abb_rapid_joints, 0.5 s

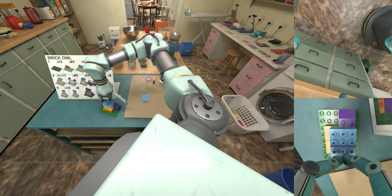R joints 94 46 -103 107 -119 95 -47, 479 -234 954, 0 0 -100, -19 -98 0, 71, tips 0 -8 147, 8 4 147, -98 57 126. L joints 104 80 -85 117 -128 134 -101, 359 429 1095, 0 0 -100, 0 -100 0, 142, tips 0 82 147, 71 -41 147, -71 -41 147. Torso joints 403. Base. Head -54 50. Camera 71 -61 1433, 38 -52 -77, -81 -59 0
T_ROB_R: MoveAbsJ [94.3,46.0,-102.8,107.1,-119.0,95.4,-47.2], vmax, fine, tool0;
T_ROB_R: g_MoveTo 70.8;
T_ROB_R: Set_thumb [0.0,-8.4,146.7];
T_ROB_R: Set_index [7.8,4.3,146.9];
T_ROB_R: Set_middle [-97.8,56.6,126.5];
T_ROB_L: MoveAbsJ [104.5,80.2,-85.3,117.3,-128.3,133.7,-100.7], vmax, fine, tool0;
T_ROB_L: g_MoveTo 142.1;
T_ROB_L: Set_thumb [0.0,82.0,146.6];
T_ROB_L: Set_index [71.1,-41.1,146.5];
T_ROB_L: Set_middle [-71.1,-41.0,146.5];
Set_torso [403.0];
Set_base [0.0,0.0,0.0];
Set_head [-53.9,50.0];

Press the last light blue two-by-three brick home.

T_ROB_R: MoveAbsJ [93.0,45.7,-102.9,106.5,-119.6,94.4,-46.8], vmax, fine, tool0;
T_ROB_R: g_MoveTo 70.3;
T_ROB_R: Set_thumb [0.0,-8.2,146.7];
T_ROB_R: Set_index [7.0,3.8,146.6];
T_ROB_R: Set_middle [-97.8,56.0,126.5];
